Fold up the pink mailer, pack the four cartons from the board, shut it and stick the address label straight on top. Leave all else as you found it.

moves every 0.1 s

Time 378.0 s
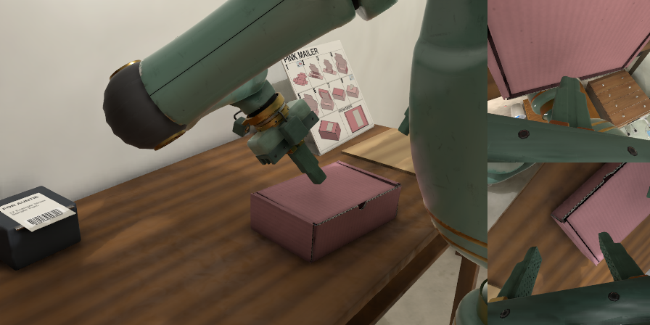C523 R580573460459591493413459472070e659511506 L537589443561578489569454556000e476536378

L470487485504508516507
L470488485503508515500e490484490
L470489486503508515500
L470492487503508516504
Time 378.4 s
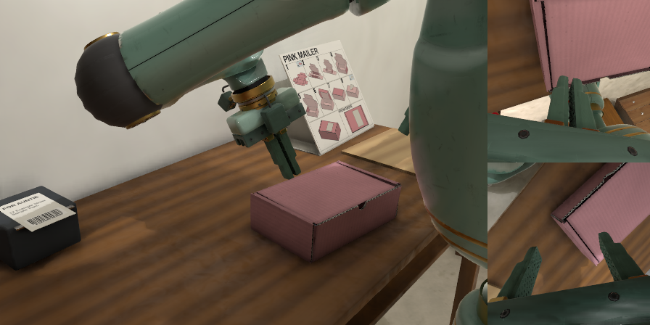C523 R580574460459591493413459472070e659511506 L523584436539591488585470544004e471529373

L470494489504508516500
L470495490504508516503
L471497490503508515500
L471499491503508515500
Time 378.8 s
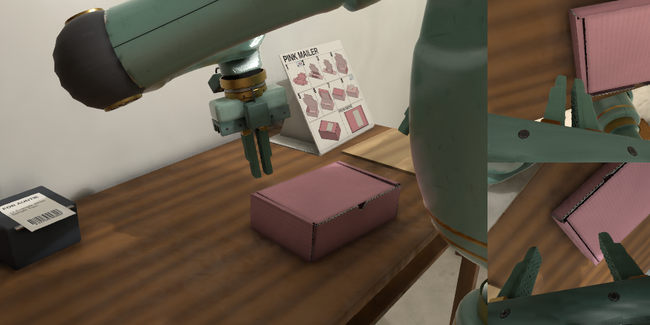C523 R580573460459591493413459472070e659511506 L510582432516598490594488533009e469523369

L471500491503508516500
L472500491504508516500
L472500491504508516500
L471500491503508516503
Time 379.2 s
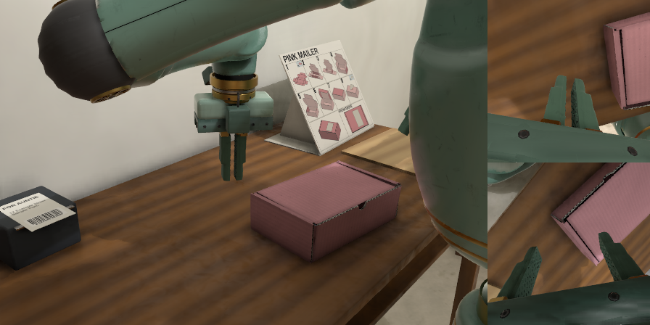C523 R580573460459591493413459472070e659511506 L498583428493600496597508521009e468520363

L471499492503507515500
L472499492504507515500
L472499492504508516500
L472499492504508516503
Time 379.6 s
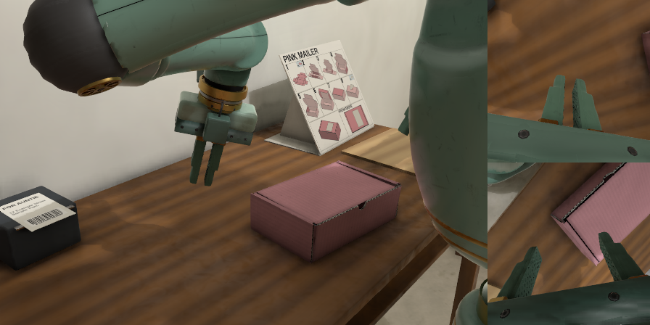C523 R580573460459591493413459472070e659511506 L485583425471596503595529512012e468516357

L472499493504508516500
L473499493504508516500
L474500492504508515500
L474502492504507515504
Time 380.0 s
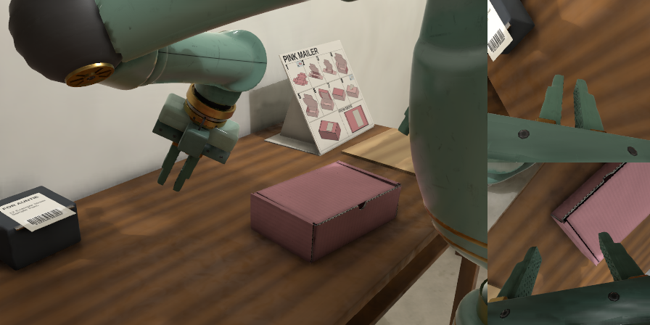C523 R580573460459591493413459472070e659511506 L473584422451586513587549503015e468512350

L475503493504507516500
L476504494504508516500
L477505495504508516500
L477505495504508515504
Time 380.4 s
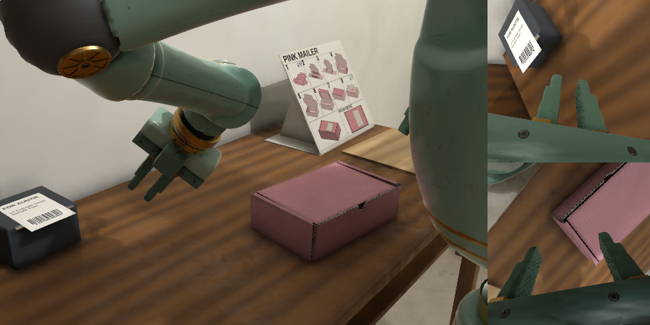C523 R580573460459591493413459472070e659511506 L464585419437574522576565498019e469510346

L478505495504508515500
L479505494504507516500
L479504495504507516500
L480505495504508516504
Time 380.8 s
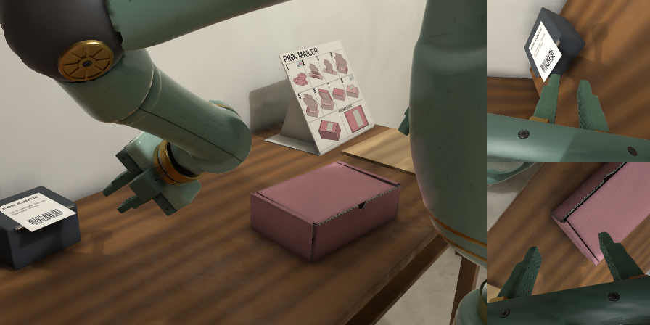C523 R580573460459591493413459472070e659511506 L453588417424555534557582494023e470511344

L480505495504508515500
L480506495504508515500
L480507496504508516500
L482509496504508516500
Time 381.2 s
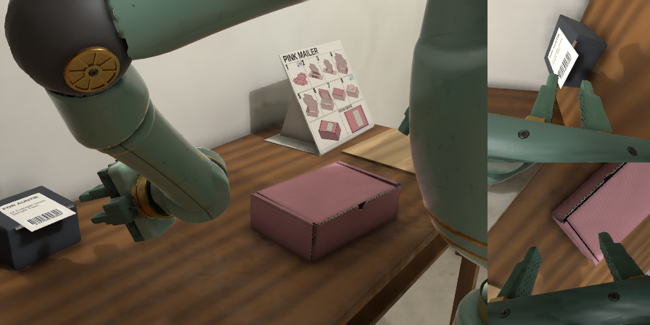C523 R580573460459591493413459472070e659511506 L443591416418535546536593494027e471514343

L482509498504508515500
L483511499503508515504
L484512500503507515500
L486512500504507514500
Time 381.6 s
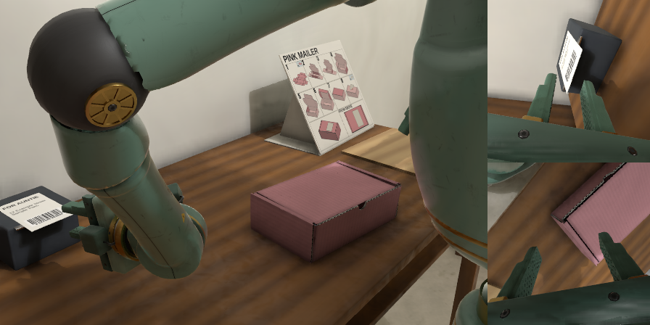C523 R580573460459591493413459472070e659511506 L435595416419514557514599496031e473522345

L492508500503505509500
hold
hold
hold
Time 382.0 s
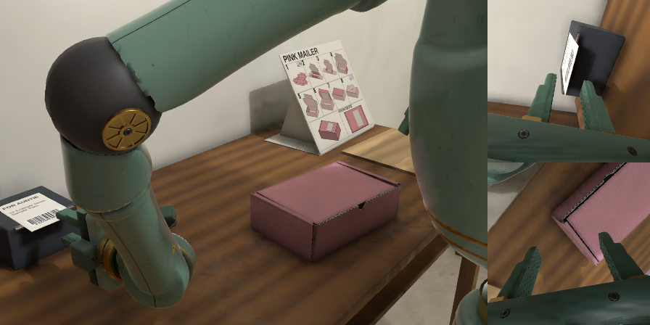C523 R580573460459591493413459472070e659511506 L433597416421506561506600498031e475526347

L494501505500499501496
L488502510501500502492
L486502513502500502500
L486501512501500502496
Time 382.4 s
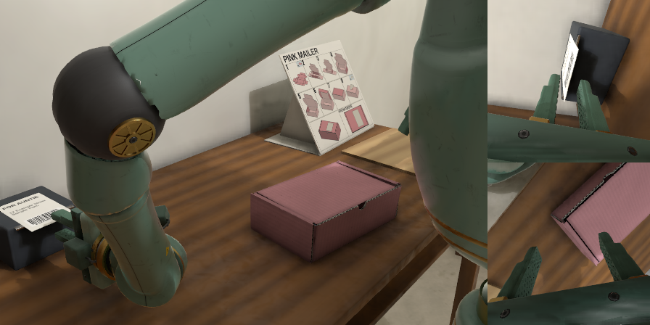C523 R580573460459591493413459472070e659511506 L429598419421503561504600500023e475529349

L488501510501500501500
L489500508
L492500506
L495500504
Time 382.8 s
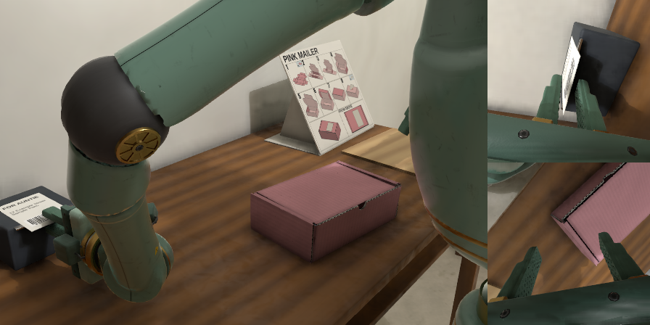C523 R580573460459591493413459472070e659511506 L424598423421502561503600501019e475531352

hold
L499499501500500501503
L500499500
L500499500500500500496
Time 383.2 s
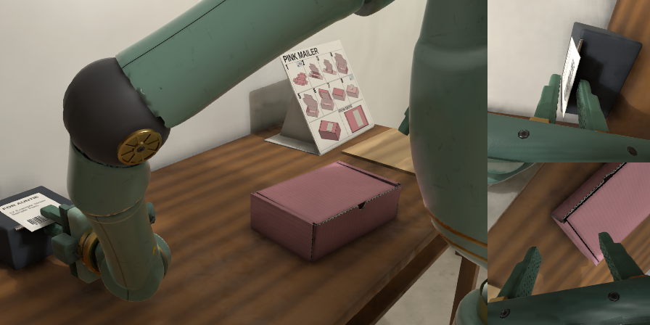C523 R580573460459591493413459472070e659511506 L424598423421501561502600500022e476531353

hold
hold
hold
L500500500500500500495
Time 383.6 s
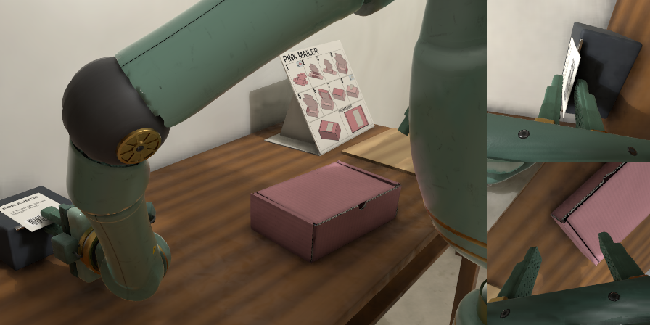C523 R580573460459591493413459472070e659511506 L424598423421502561502600500011e475531352

hold
L501500500500500500497
hold
L501499499500500500497
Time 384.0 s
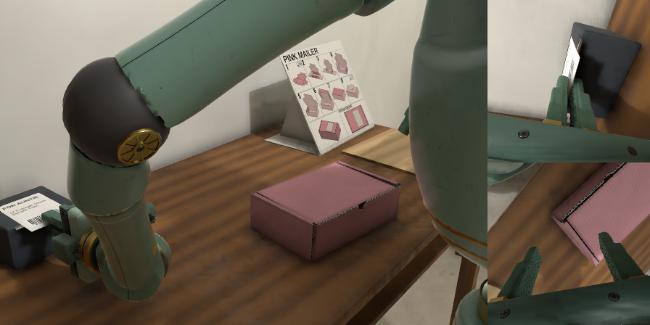C523 R580573460459591493413459472070e659511506 L424598423421502561502600500000e475531352

L500499500
hold
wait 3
L501500499
L502498498
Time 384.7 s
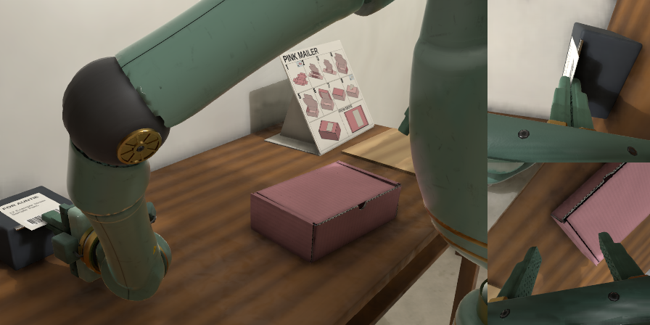C523 R580573460459591493413459472070e659511506 L424598423421501561502600500000e475531352

L504497496
L505496495
L505495496
L504496497
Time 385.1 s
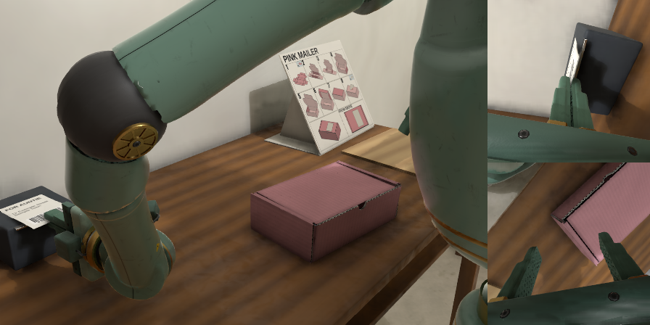C523 R580573460459591493413459472070e659511506 L426596422421502561502600500000e475530351

L503496497
L503496497
L504496497
L505496497
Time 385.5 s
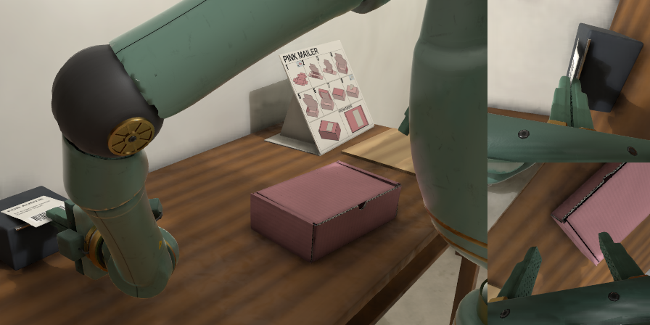C523 R580573460459591493413459472070e659511506 L427595421421502561502600500000e475528349

L504496497
L504496496
L504496496
L503496497
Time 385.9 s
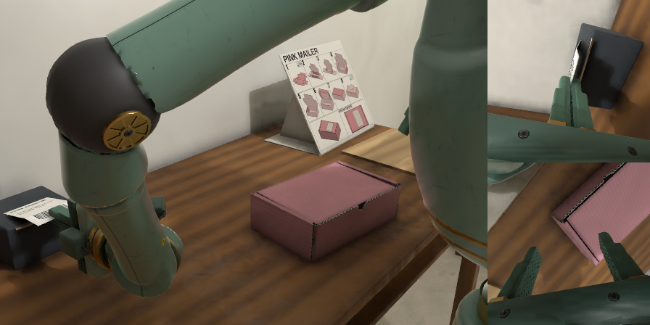C523 R580573460459591493413459472070e659511506 L429593419421502561502600500000e474526348

L503496497
L504495497
L504495497
L504495497
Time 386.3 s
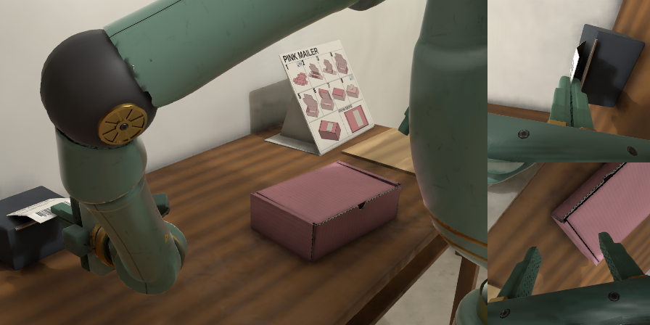C523 R580573460459591493413459472070e659511506 L430592418421502561502600500000e474525346

L503496497
L503496497
hold
hold
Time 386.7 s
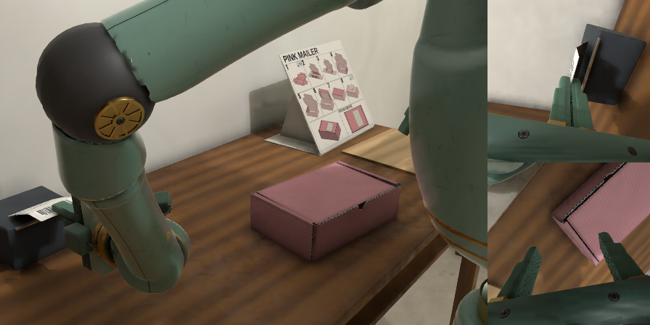C523 R580573460459591493413459472070e659511506 L431591417421502561502600500000e474523345

hold
L504492498
L507483495
L510478491
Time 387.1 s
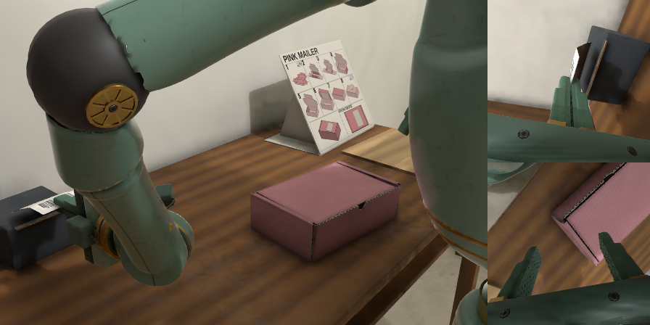C523 R580573460459591493413459472070e659511506 L433586416420502561503600500000e473521344

L511479490
L507486493
L502494498
hold
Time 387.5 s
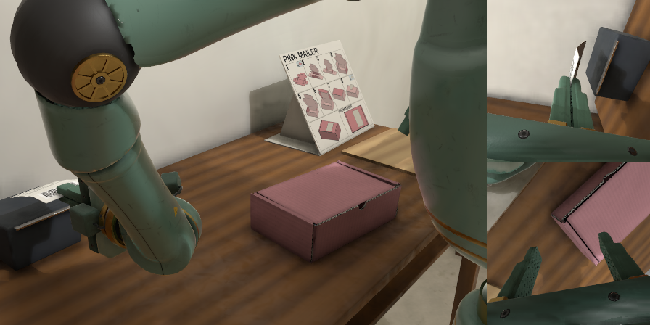C523 R580573460459591493413459472070e659511506 L435582413421502561503600500000e472515341

hold
B499500500
B491500500
B477500500
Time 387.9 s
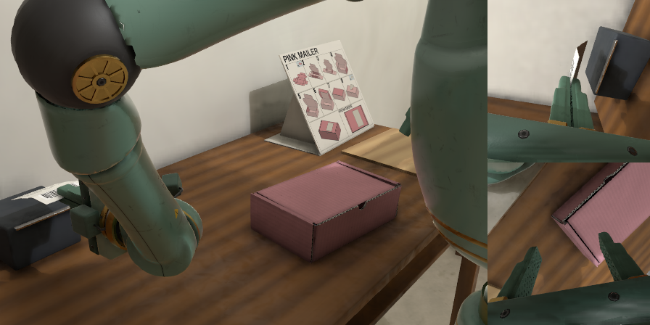C523 R581574458459591493413459472070e660511504 L436582412421502561503600500000e473515340

B462500500
R502498496 B450500500
B446500500
B449500499
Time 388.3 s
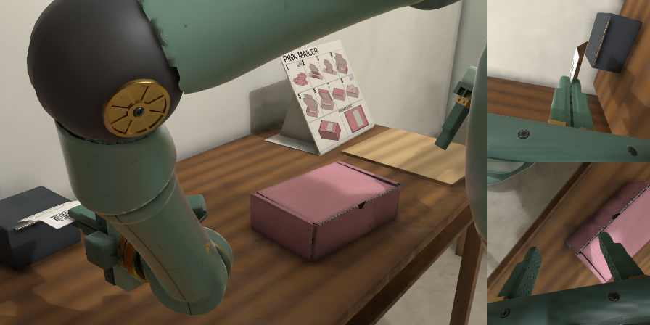C523 R591573439459591493413459472070e668511488 L446581393421502561502600500000e482515324

B457500499
B471500500
hold
hold
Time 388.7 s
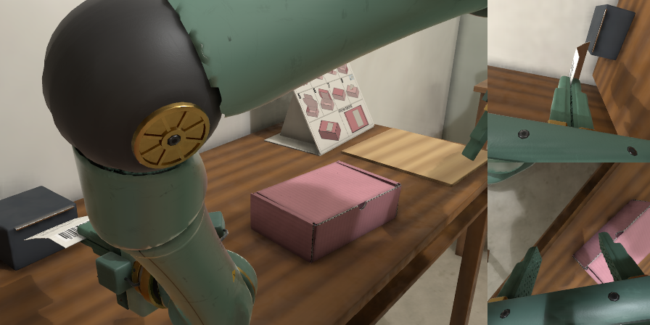C523 R596573431459591494413459472070e675511477 L451581385421501561502600501000e488515313

hold
hold
hold
hold
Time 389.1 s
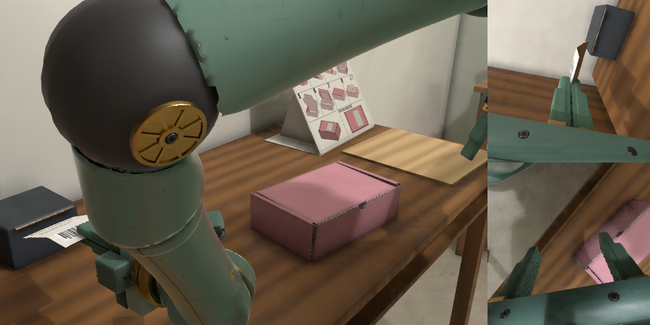C523 R596573431459591493413459472070e675511477 L451581385421502561502600500000e488515313

hold
hold
hold
L503499501
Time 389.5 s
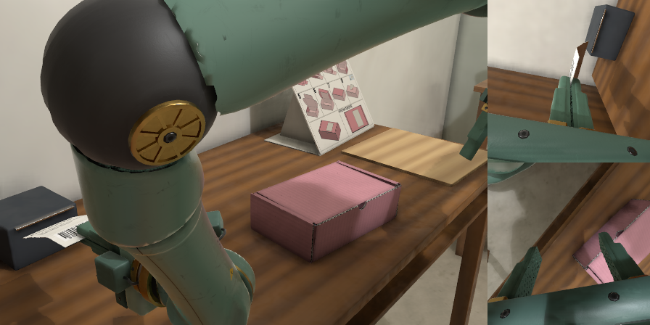C523 R596573431459591493413459472070e675511477 L451582385421502561502600500000e488515313

L515499508500501500500
L528498516
L535497520500502500500
L535497522500502500500
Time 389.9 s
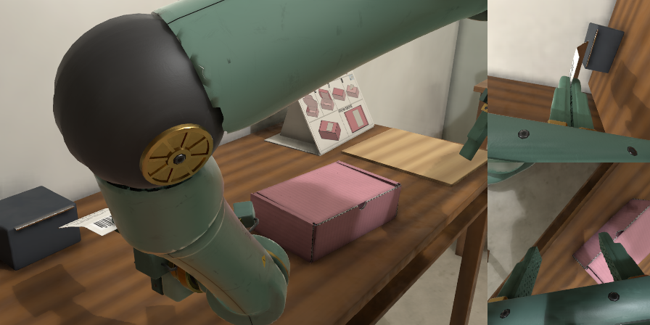C523 R596573431459591493413459472070e674511477 L462581392422502562503600500000e489518314

L535498522500503500500
L535498521
L535498521500502500500
L535498522500502500500
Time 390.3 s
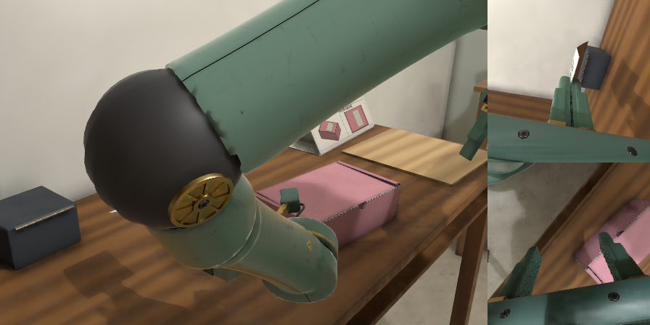C523 R596573431459591493413459472070e674511477 L477580401424503564503600500000e491526316

L535498522500503500500e506519513
L535499521500503500500e506520514
L535500521e508522514
L535500521500502499500
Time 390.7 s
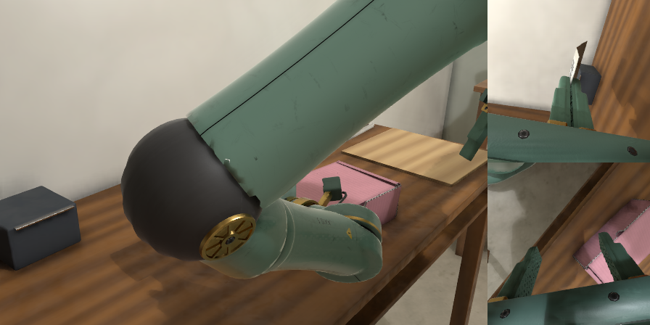C523 R596573431459591493413459472070e674511477 L492580410426503567503600499000e494535322

L534499522500502500500
L534500522500502500500
L534501522500502500500
L534502523500503500500
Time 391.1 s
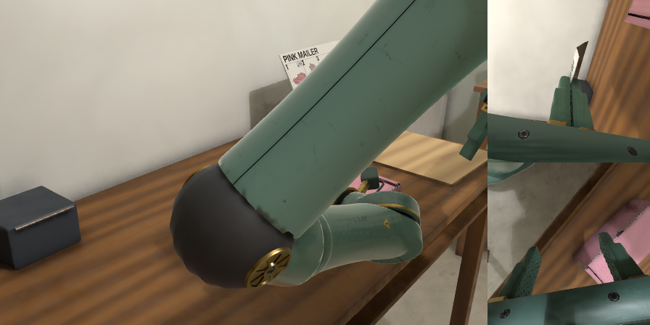C523 R596573431459591493413459472070e674511477 L504580418427503568503600499000e500545329

L534502523e516520522
L533503523500502499500e517519524
L533504523499502499500e519519524
L533504524499502500500
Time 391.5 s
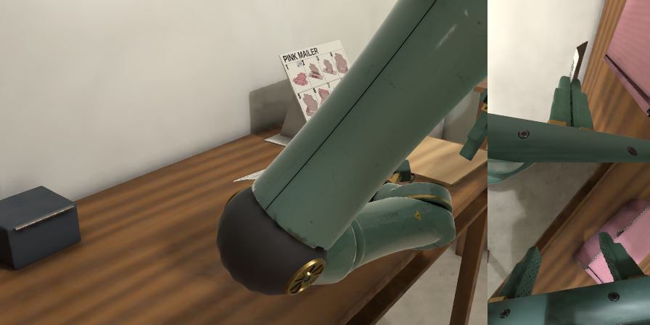C523 R596574431459591493413459472070e674511477 L520582429429504570504600498000e508554338

L534505524500502500500
L533505523500502499500
L532506523500502499500
L532508524e524511526
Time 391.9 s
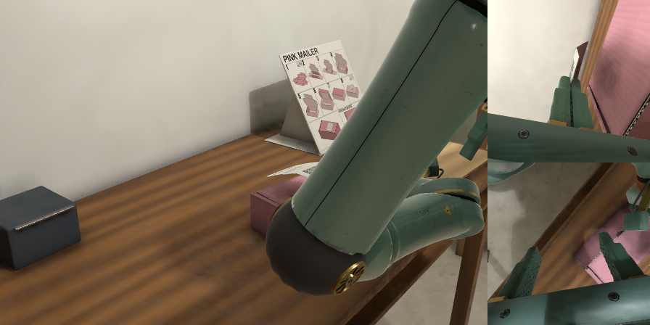C523 R596573431459591493413459472070e674511477 L533584439431504572504600498000e519561348

L531510524500501500500
L528510523
L518506514
hold
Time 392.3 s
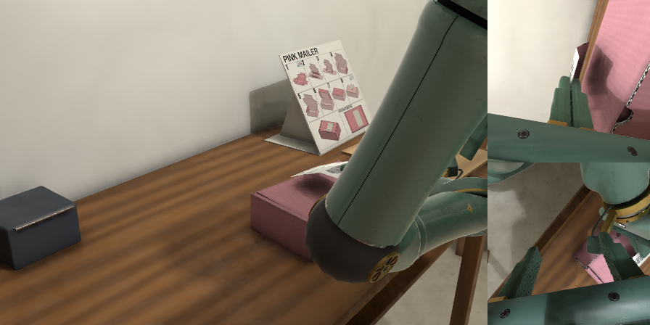C523 R596573431459591493413459472070e674511477 L543588447431504572504600498000e529565357

hold
hold
hold
hold
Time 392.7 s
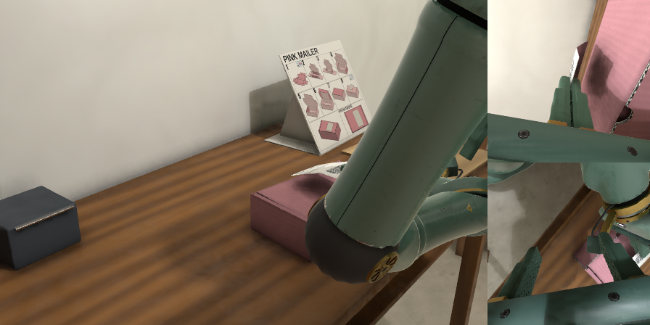C523 R596573431459591493413459472070e674511477 L543588447431504572504600498000e529565357

R497498513502498499496
R493496527504497497491
R489496533505496497500 L500500500
R488497531504496497496
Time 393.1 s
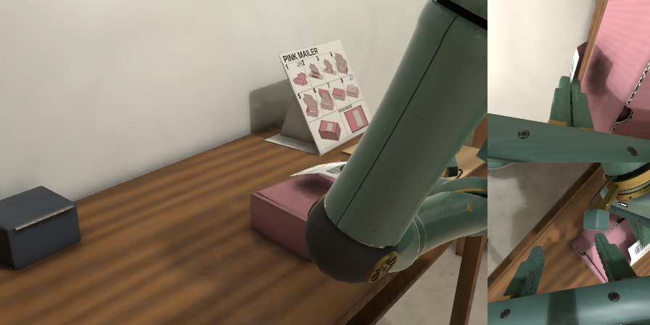C523 R593572441462593496413464466057e674506478 L543588447431504572504600498000e529565357

R485498529505496496500
R482500526505496496497
R478502524505495496500
R476503523505495497496
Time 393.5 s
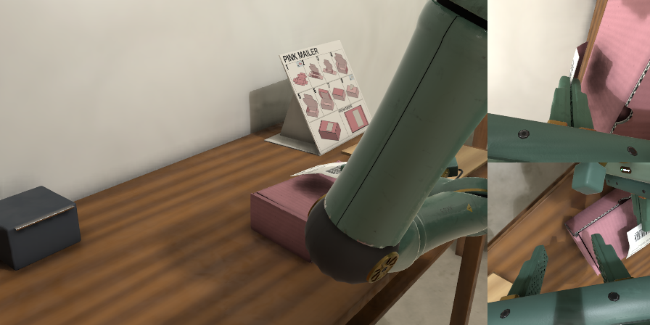C523 R584573452468595500414471458050e667502479 L543588447431504572504600498000e529565357

R473503521505496497500
R472504520505496497496
R471504519506496496500
R471504518506496496496
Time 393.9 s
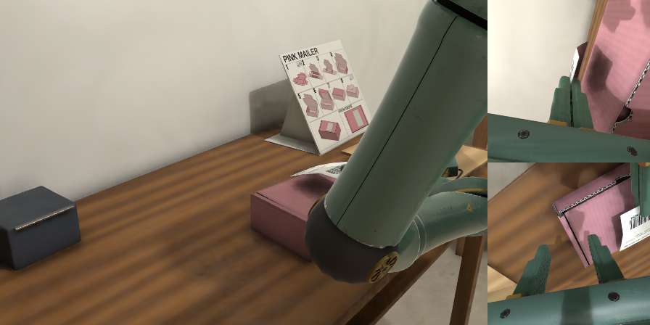C523 R572575460473596505415479451042e654501479 L543588447431504572504600498000e529565357

R471504517505496497500
R471505515505495497500
R471506511505495497500
R470507508506496497495 L500500500
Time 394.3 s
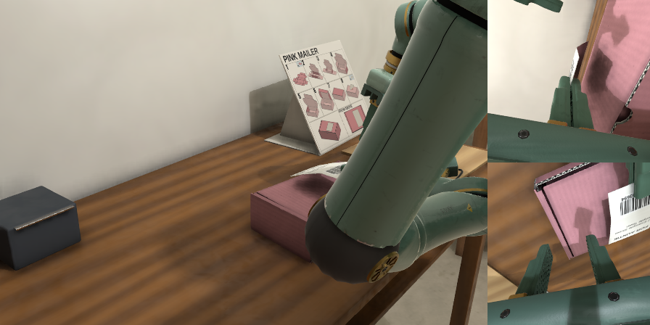C523 R560577466478597510418487444037e641502476 L543588447431504572504600498000e529565357

R470507504506496497500 L500503500499501499500
R469507500505496497500 L500507499
R469508496505496497500 L500507499498501499500
R469510494505496497500 L500506500498500498500
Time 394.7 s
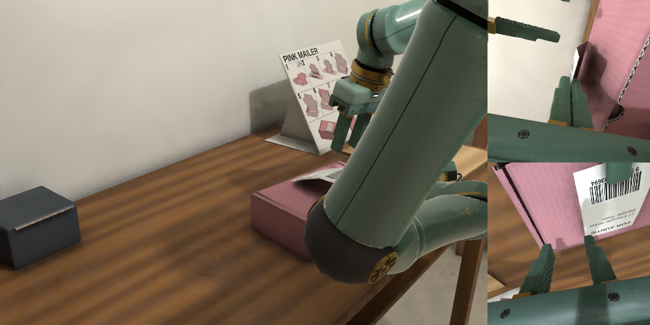C523 R547581466482597516421495439037e626505470 L543590447432507573506600496000e529565357

R471511492504497498500 L500505500497500497500
R472513489503498498497 L501506499495500496500
R474515487503498499500 L501505498493500495500
R477515486 L501505498493500494500
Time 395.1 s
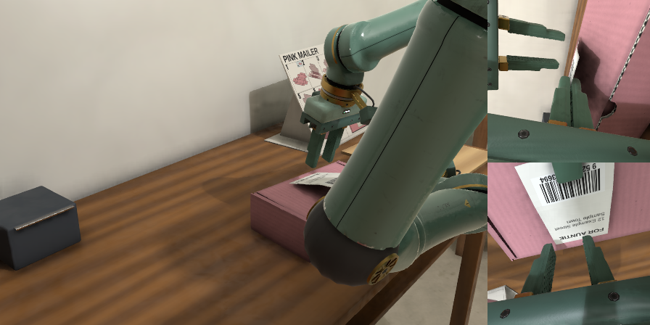C523 R536586462484597518423500436034e613510460 L543592446432515572511599490000e529565356

R486510491502499500500 L501505499492500493500
R495503496 L501505499491500493500
L501504499491500492500e496498501
L501504500491500492500
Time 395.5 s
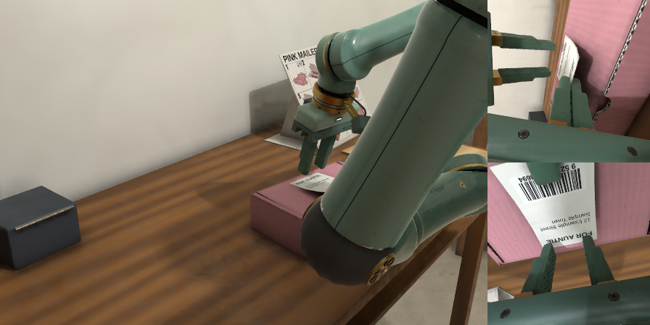C523 R533588460484597520424501436034e609512456 L544595446435533569522594476000e528564356

L500504500492500493500
L500504500492500494500
L500504500493500494500
L500503501493500494500
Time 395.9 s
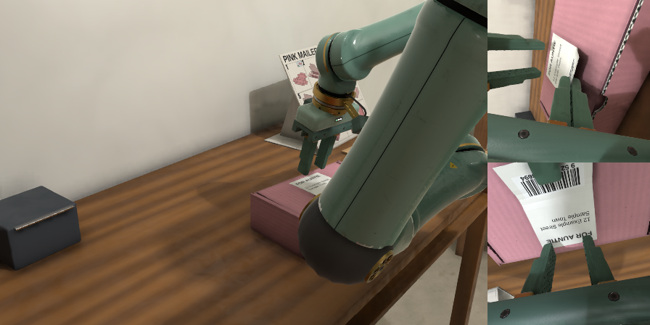C523 R533588460484597520424501436034e609512456 L544597445439546565531589466000e527564356

R500500500 L500503501
hold
L500500500500500500500
hold
R500500500
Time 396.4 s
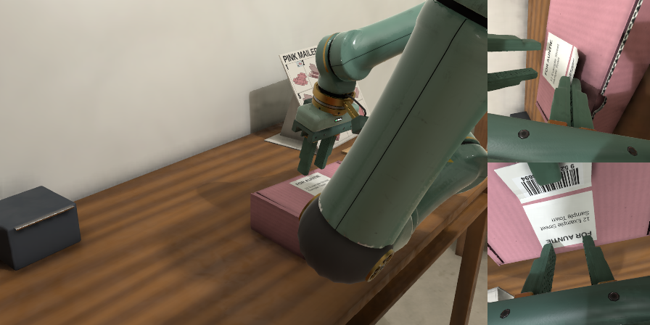C523 R533588460484597520424501436034e609513456 L544597446440549563533587464000e527564356

R500504500
R500509500
R499512500
R499511500500500500500
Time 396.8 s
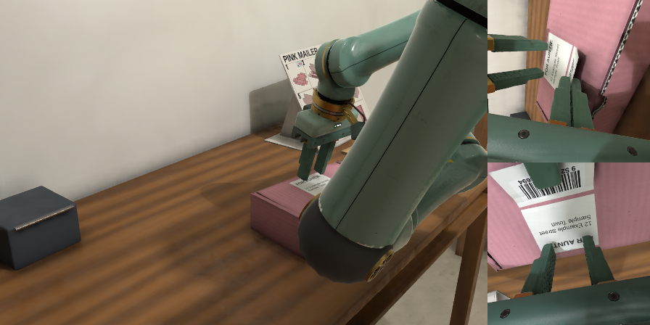C523 R532591460484597520424501436034e609515454 L544597446440549563533587464000e527564356

hold
R500502500
hold
hold
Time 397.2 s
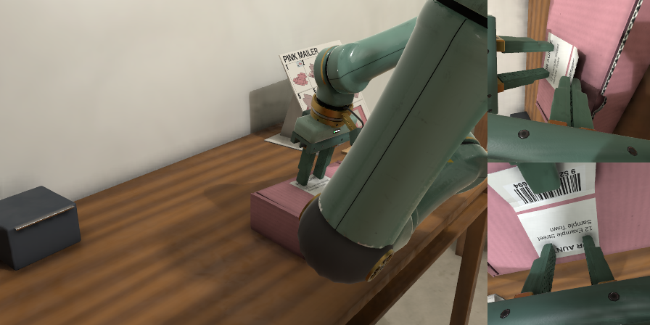C523 R532593460484597520423501436034e609516454 L544597446440549563533587464000e527564356

hold
R500500500
R500502500
R500503500
R501504500
hold
hold
R501503500
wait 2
